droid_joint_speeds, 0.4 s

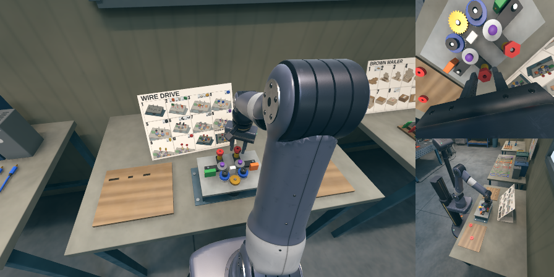R joints 8 25 94 0 61 -158, 462 -59 132, 0 0 -100, 50 86 -1, 36. Torso joints 500. Base. Head -10 46. Camera 20 140 677, 69 -12 -72, -17 -99 0

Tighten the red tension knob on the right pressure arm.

[0.01, 0.00, 0.00, 0.02, 0.00, -0.14, 1.00, 0.000, 0.000, 0.000, 0.000, 0.00, 0.00]
